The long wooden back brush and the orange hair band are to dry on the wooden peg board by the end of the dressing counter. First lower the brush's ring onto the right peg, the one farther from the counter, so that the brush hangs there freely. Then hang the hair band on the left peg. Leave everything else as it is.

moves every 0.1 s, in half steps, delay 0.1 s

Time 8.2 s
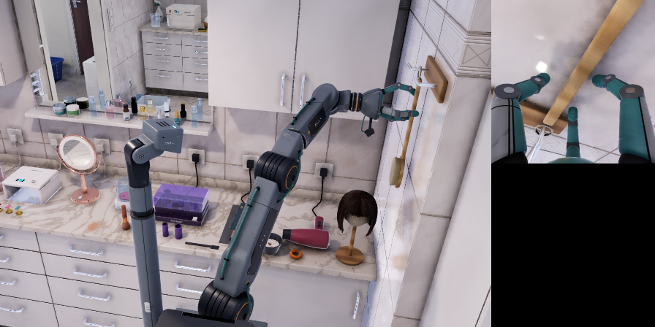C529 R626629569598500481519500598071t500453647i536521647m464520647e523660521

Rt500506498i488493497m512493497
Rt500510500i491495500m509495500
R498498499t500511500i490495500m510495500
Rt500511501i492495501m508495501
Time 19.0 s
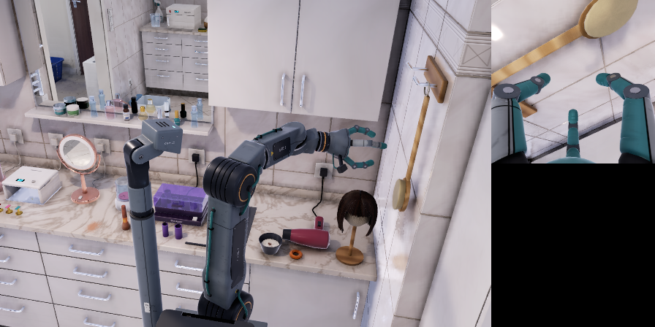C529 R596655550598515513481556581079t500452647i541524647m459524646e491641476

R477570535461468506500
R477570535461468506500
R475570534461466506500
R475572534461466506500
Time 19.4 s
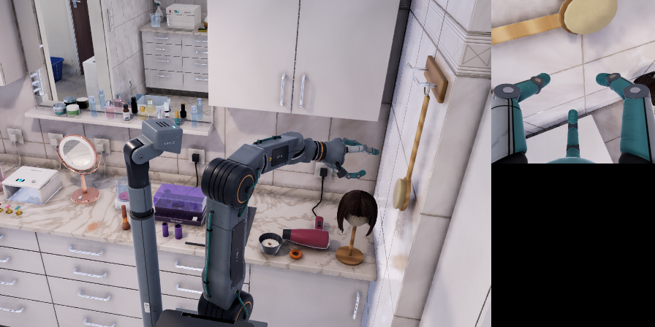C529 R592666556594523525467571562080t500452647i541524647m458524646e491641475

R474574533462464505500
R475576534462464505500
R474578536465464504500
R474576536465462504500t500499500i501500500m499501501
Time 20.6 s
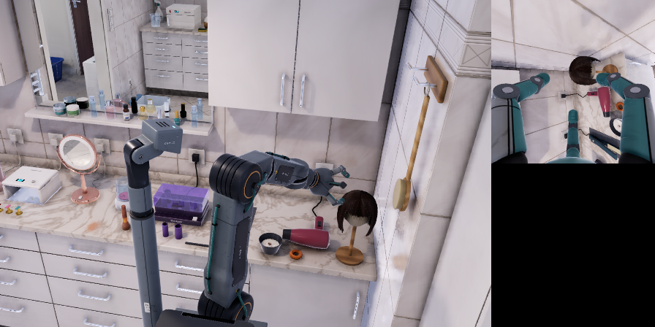C529 R579705574566551555448584484081t500451647i542524647m457525647e496642482

R477596542476454502500
R477600542478454504500
R479604542479454505500
R479606542480452503500
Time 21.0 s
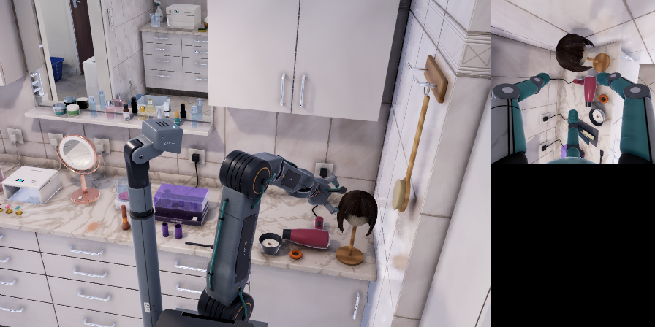C529 R575721581551560562454580461081t500451647i542524647m457525647e502643489

R481610540482452504500
R482614542486450505500t500499500i501501500
R481616543489450505500
R482618546495450504500
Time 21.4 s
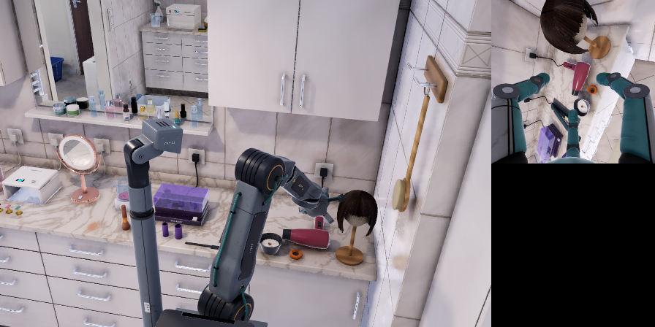C529 R571739588532568566466574442082t500451647i542524647m457525647e511647500

R483620547498450503500
R485622548500448503500
R482624549504448501500
R479626546509450501500
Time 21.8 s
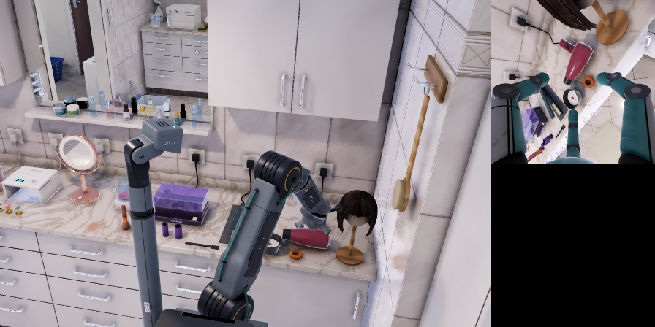C529 R568756595514570570480571433083t500450647i543525647m457525647e525656513

R477624545513450499500
R481622543517452497500m499500500
R482612539520458497500
R484598533520466497500
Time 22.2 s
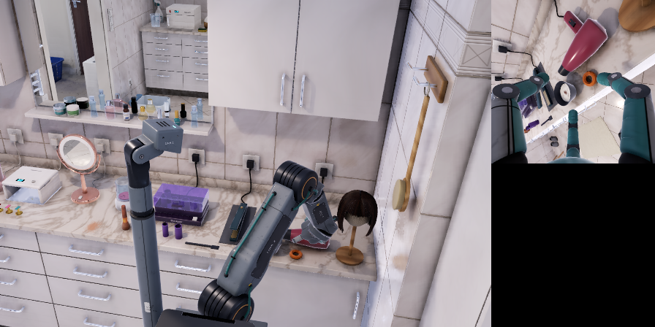C529 R564778604491566574502575434083t500450647i543525647m457525647e538671525

R487574525517474497500
R491554516512482497500
R496530509
hold
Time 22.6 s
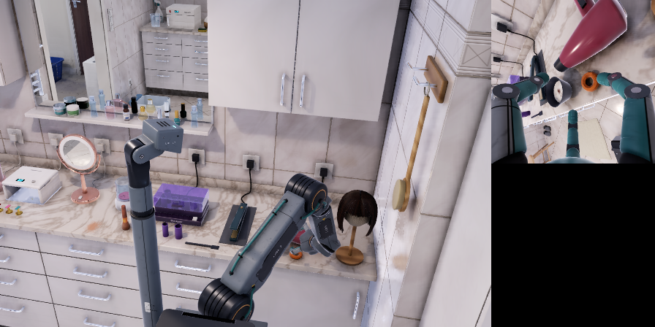C529 R562791609480560577513580441083t500450647i543525647m457524647e547686533

R499504502503498500500
hold
hold
hold
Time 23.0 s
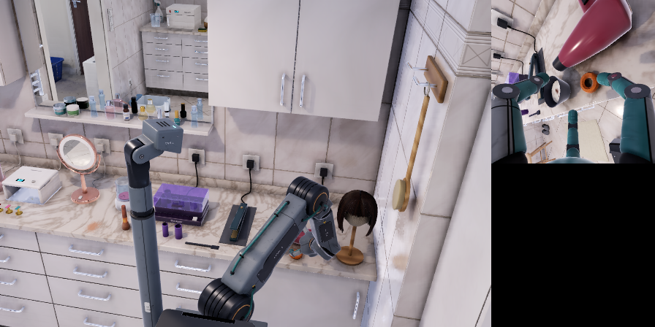C529 R561794610478558578515581444083t500450647i543525647m457524647e548688534

R497508508
R494518518m501500500
R489534532
R487544542t500501500i499499500
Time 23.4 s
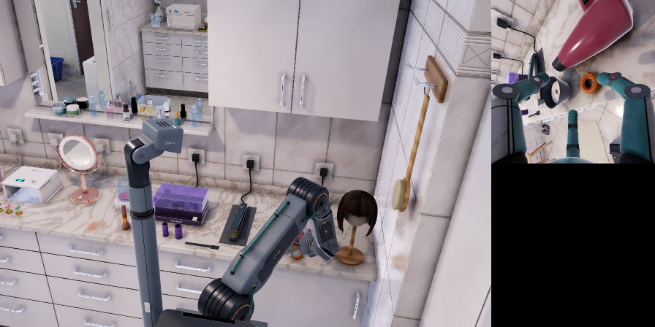C529 R561795611478558578515581444083t500450647i543525647m457524647e548689535

R483550547
R484548545
R488542533
R491536523
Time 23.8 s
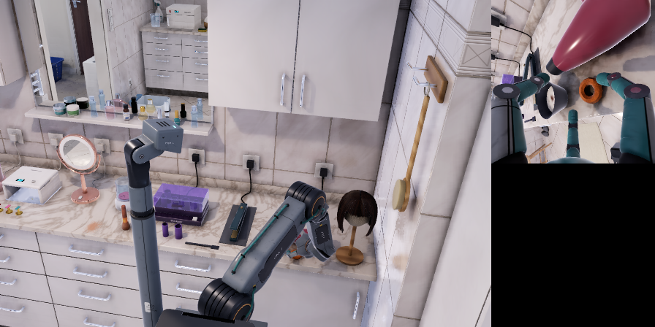C529 R559803618478558578515581444082t500451647i542524647m457525647e548697540

R495528514
R497524508
R496516505
R498512503t500506500i495497500m505497500
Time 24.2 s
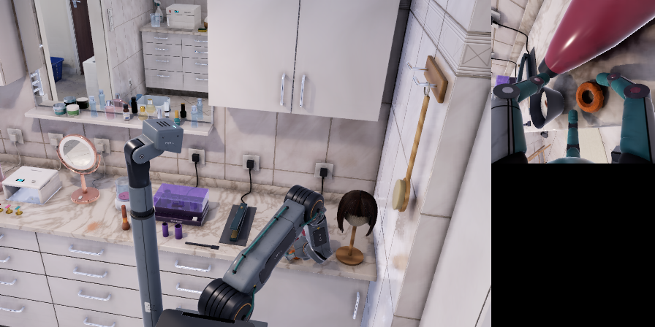C529 R558808621478558578515581444082t500451647i542524647m457525647e548702544

R499508502t500502500i498499500m502499500
R500506500t500505499i493496499m507496499
R500506500t500505500i496498500m504498500
R500504497i496498500m505497500
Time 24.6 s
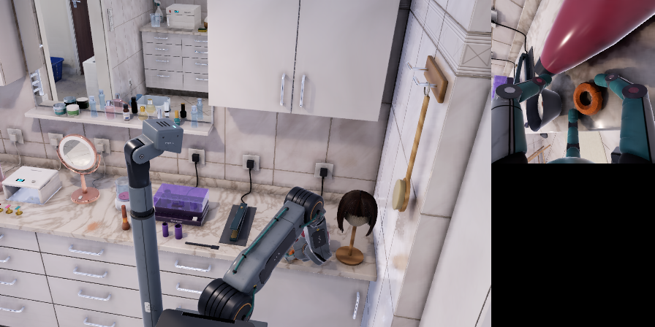C529 R558810622478558578515581444074t500455646i539522646m461523647e548704544

Rt500504500i496498500m504498500
R500500497t500501500i498499500
Rt500506499i492495499m508496498
Rt500502500i498499500m503498499
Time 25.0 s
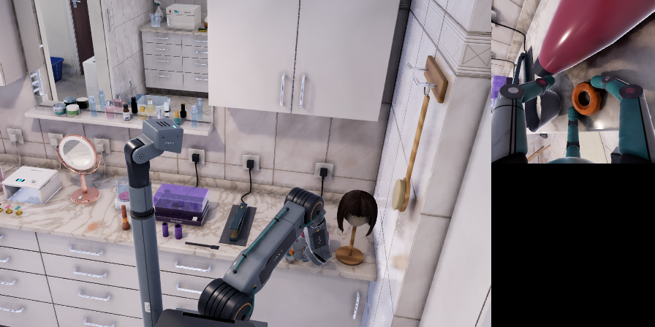C529 R558811622478558578515581444064t500460646i534520646m465520647e548704544

Rt500506499i493496498m507496498
Rt500499501i500501501m500501501
hold
Rt500498501i500502501
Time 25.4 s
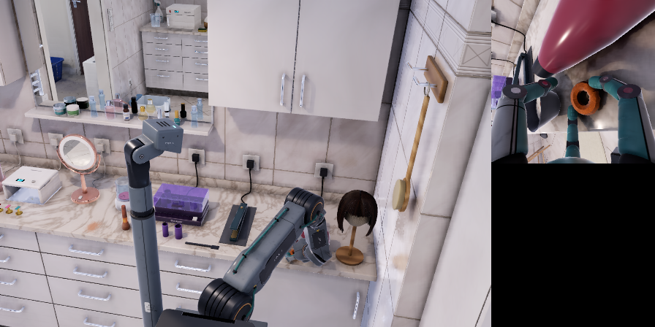C529 R558811622478558578515581444056t500465646i532517646m468517646e548704544

R498498499
hold
hold
R498488499
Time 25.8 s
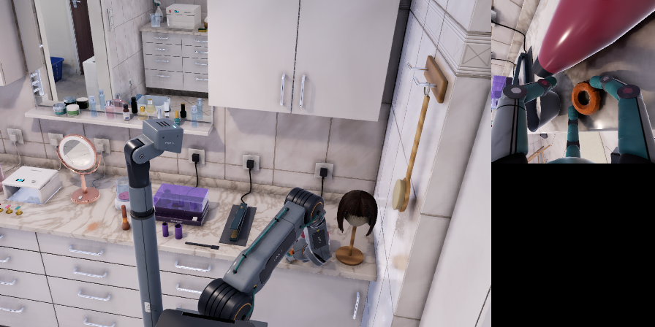C529 R558811622478558578515581444060t500463647i533519647m467519647e548704544

R498474499i499500499
R497456498m501500499
R494444495
R490438493
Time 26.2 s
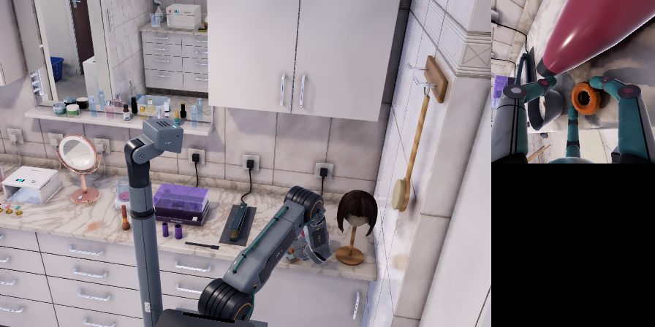C529 R558808622478558578515581444059t500463647i533519647m467519647e547702544

R487440491
R487450493
R489462495m501499500
R494474498
